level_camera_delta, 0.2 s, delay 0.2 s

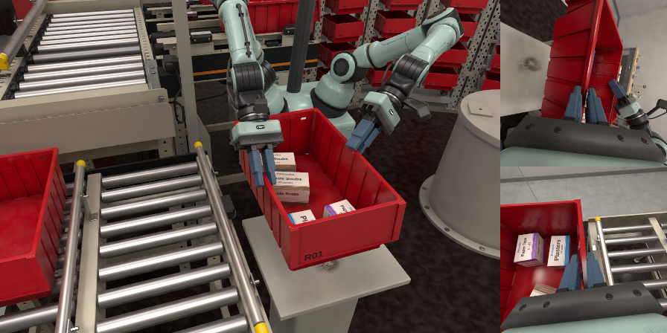R 33 474 580, 17 68 -71, -94 -11 -33, 16. L 242 459 682, -60 58 -55, -59 -78 -19, 13. Camera 787, 0 60 80, 100 0 0

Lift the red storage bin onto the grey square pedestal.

R546578506499502503484 L549577510500499501487
